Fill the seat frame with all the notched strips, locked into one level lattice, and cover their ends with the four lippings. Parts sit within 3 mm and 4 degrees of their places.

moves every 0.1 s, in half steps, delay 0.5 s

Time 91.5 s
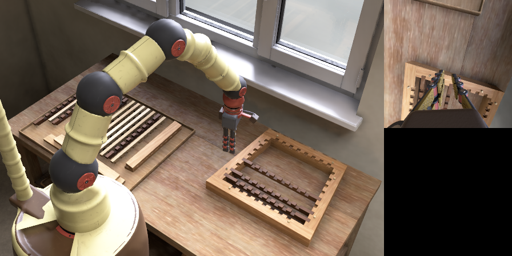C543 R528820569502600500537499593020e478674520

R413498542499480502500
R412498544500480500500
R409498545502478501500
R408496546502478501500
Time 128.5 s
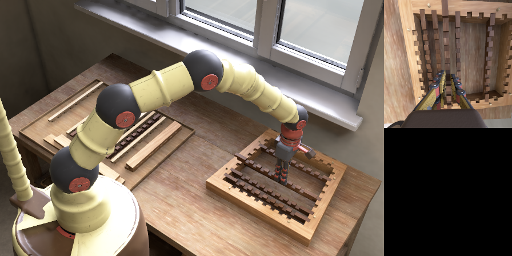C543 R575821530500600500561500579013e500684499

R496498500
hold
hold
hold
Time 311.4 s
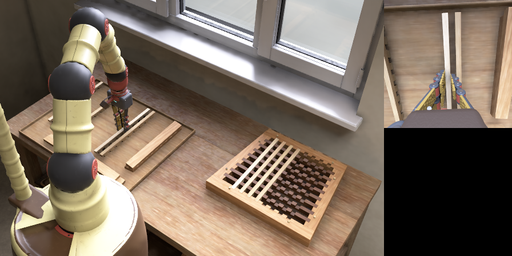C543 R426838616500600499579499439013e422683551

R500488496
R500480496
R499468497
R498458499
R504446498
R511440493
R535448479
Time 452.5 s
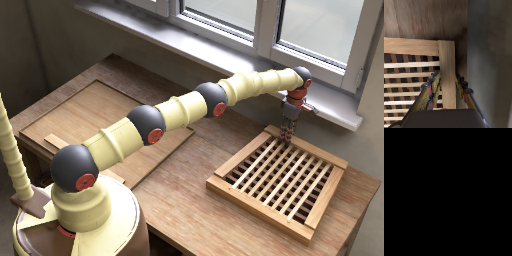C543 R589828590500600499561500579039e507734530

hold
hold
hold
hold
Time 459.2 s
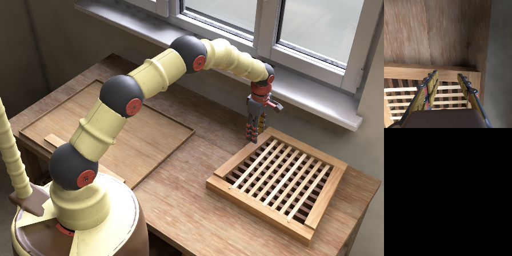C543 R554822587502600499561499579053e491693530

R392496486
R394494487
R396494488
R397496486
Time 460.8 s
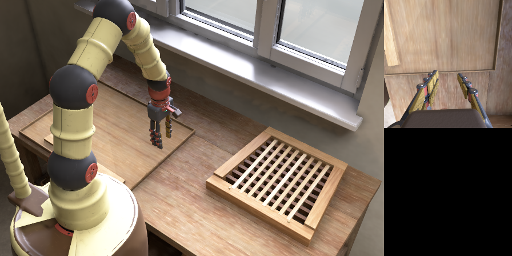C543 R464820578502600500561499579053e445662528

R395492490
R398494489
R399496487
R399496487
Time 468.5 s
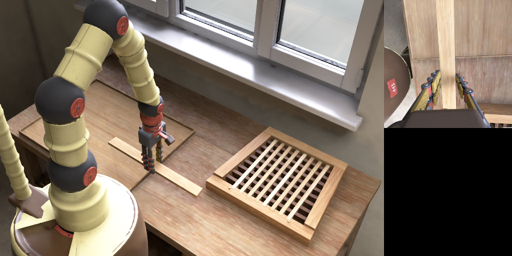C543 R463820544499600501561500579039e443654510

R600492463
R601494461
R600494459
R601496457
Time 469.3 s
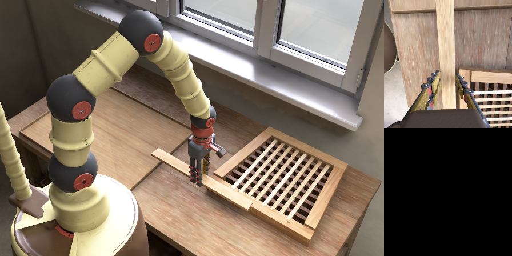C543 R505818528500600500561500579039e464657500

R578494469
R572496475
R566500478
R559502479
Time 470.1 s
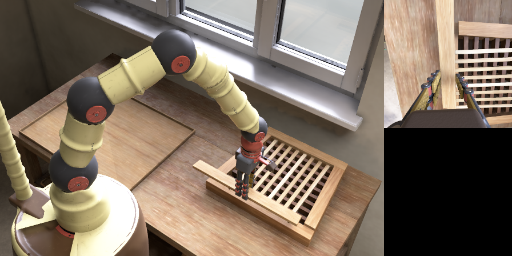C543 R542818514500600500561500579039e483664491

R502522501
R497516501
R497510501
hold
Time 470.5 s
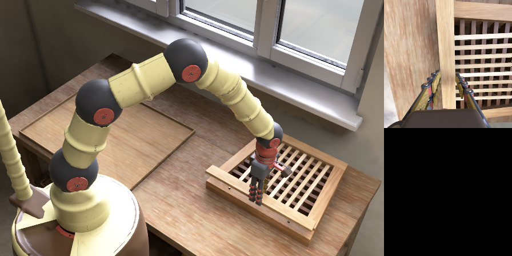C543 R552821510500600500561500579039e490669489

R497498501
hold
hold
hold
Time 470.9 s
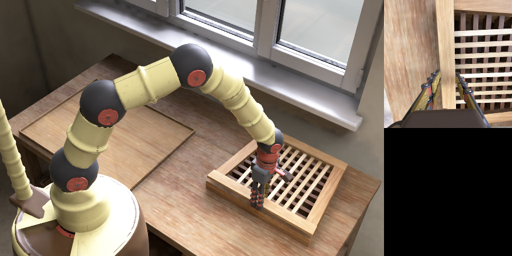C543 R553826510501600500561500579039e493673490

hold
hold
R495496501
hold
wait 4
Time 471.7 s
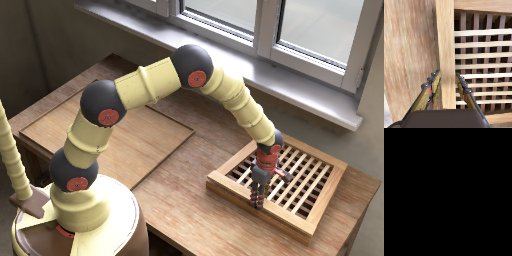C543 R553826510501600500561500579039e493674490

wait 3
R497496498
R495498497
R494500499
hold
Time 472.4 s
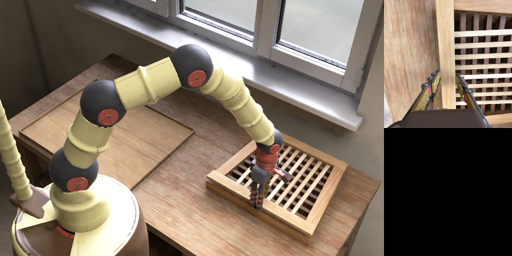C543 R553827510501600500561500579039e493674491

R495500501
R496500500
R497500498
R497498498
hold
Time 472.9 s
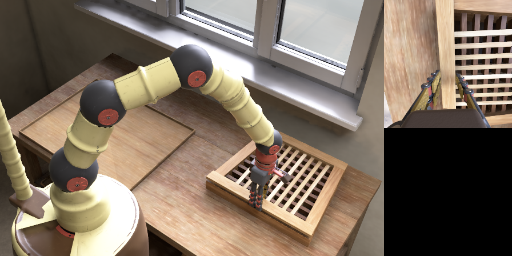C543 R552827510501600500561500579039e493674490

hold
hold
R498496499
hold
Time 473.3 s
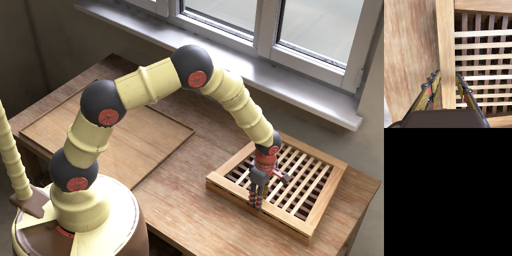C543 R552828510501600500561500579039e494674491

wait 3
R499496502
hold
R502496501502500501500
hold
R499496502
R497496501
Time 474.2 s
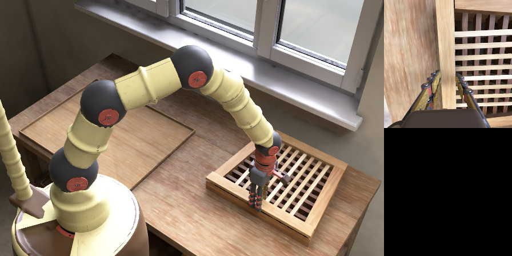C543 R552828510501600500561500579039e494675491

hold
hold
hold
hold
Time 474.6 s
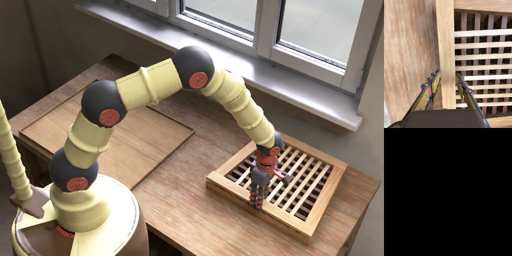C543 R553828510500600500561500579039e494675490

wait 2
R497496501
R497498501
R497500501
R498500499
R498500499
R498500499
R497500501
R497500501
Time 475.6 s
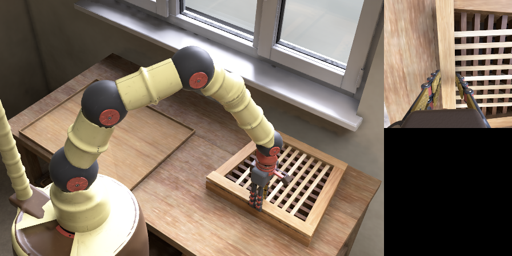C543 R553829510500600500561500579039e494675491

R496502500
R497502498
R497502498
hold
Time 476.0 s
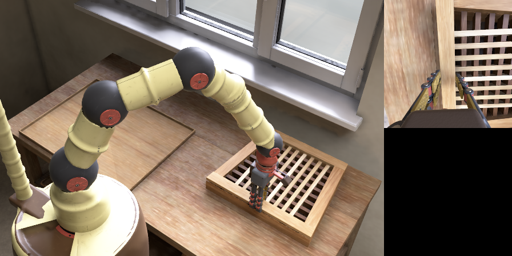C543 R553830510500600500561500579039e495676491

R498502499
hold
hold
hold
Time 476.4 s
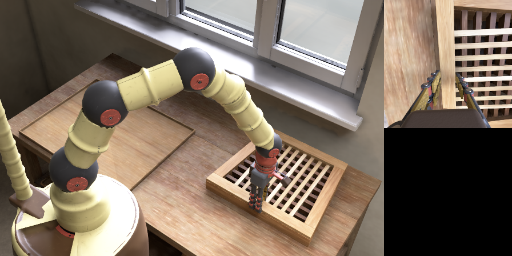C543 R553831510500600500561499579039e495676491

hold
hold
hold
R497502498500500500516
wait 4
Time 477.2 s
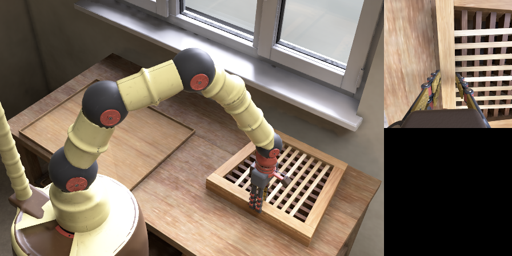C543 R553831510500600500561500579039e495677491

hold
hold
hold
hold
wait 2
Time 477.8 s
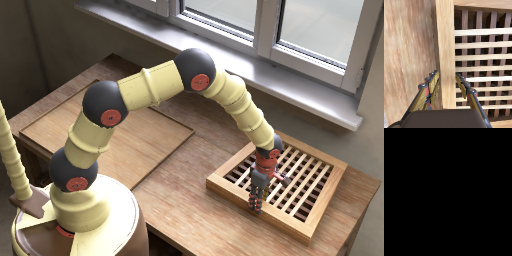C543 R553831510500600500561500579053e495677491

R497498501
hold
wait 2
R497492501500500500540e495508501
R497484501500500500540
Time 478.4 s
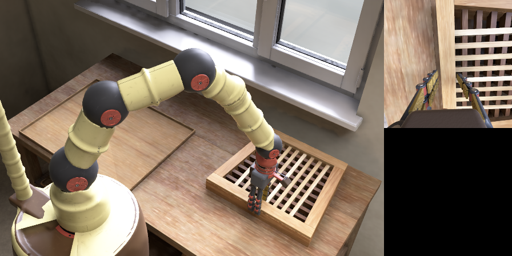C543 R553831510500600500561499579055e495677491

R496470502500500500540
R500456504500500500540
R496450502500500500540
R493444500500500500540
R477438508500500500540
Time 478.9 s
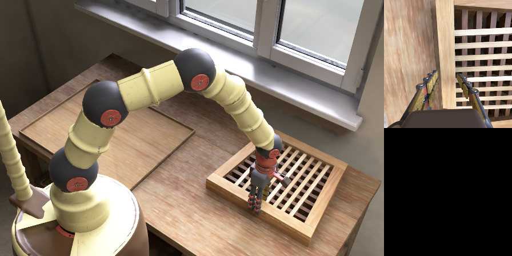C543 R553831510500600500561499579055e495677491

R456440516500500500540
R434448526500500500540
R416458532500500500534
R410464536
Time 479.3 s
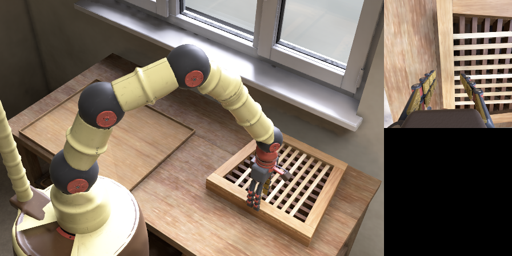C543 R552824511500600500561500579072e491673490

R412466537
R412468537
R409468537
R412468537
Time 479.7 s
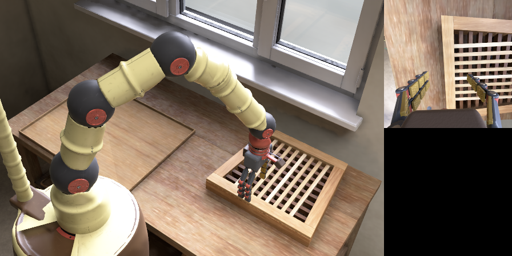C543 R544812514501600500561499579107e481663490

R418470538
R425472537
R432474534
R438476531
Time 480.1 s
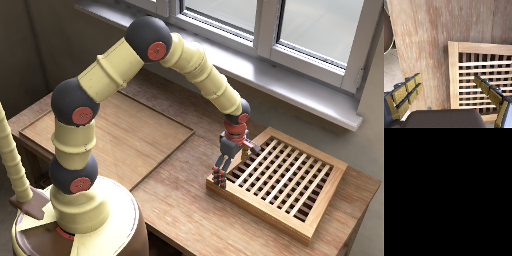C543 R526805522502600500561499579132e468655492

R443478527
R450480522
R456482516
R462484513
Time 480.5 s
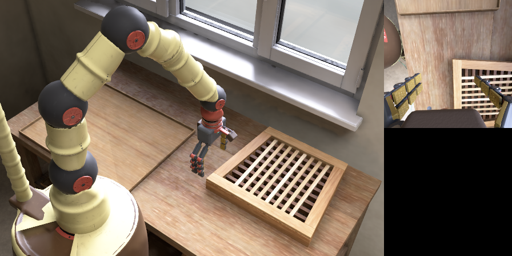C543 R508799530502600500561499579132e455649492

R466484510
R472488509
R477492508
R484494507
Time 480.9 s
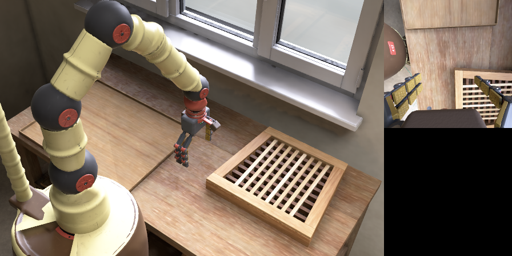C543 R496795536502600500561499579132e447645492

R491494504
R496496500
hold
hold
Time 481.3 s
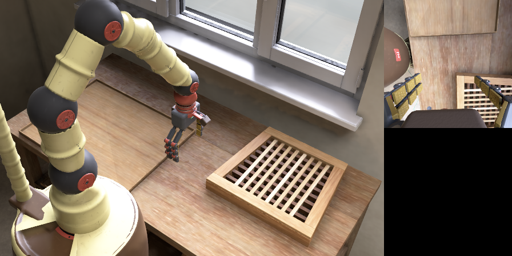C543 R489792539501600500561499579132e442644491

hold
hold
hold
hold
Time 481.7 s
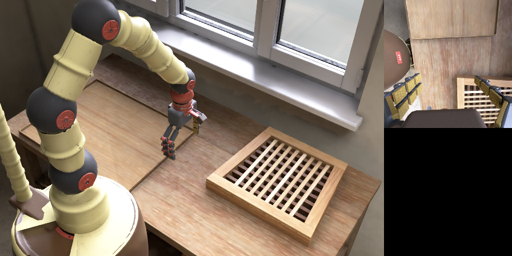C543 R487792540501600500561499579132e441643491

R502498497
hold
hold
hold
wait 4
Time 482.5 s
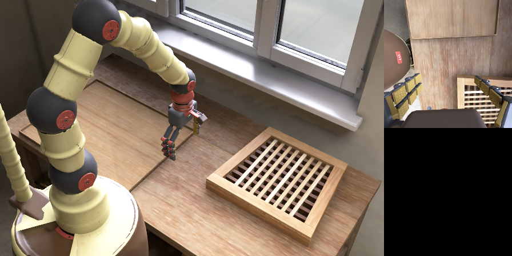C543 R487792540501600500561499579132e441643491

hold
hold
hold
hold
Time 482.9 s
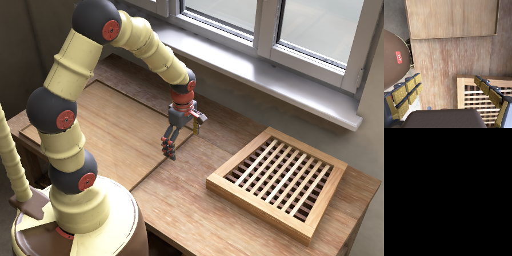C543 R487792540501600500561499579132e441643491

hold
hold
hold
hold
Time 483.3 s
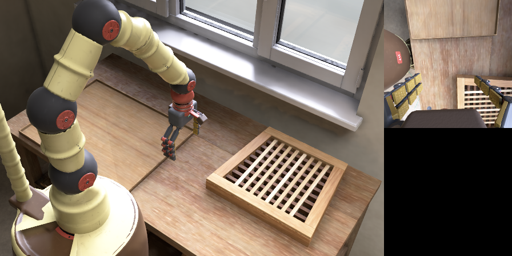C543 R487792540501600500561499579132e441643491

done
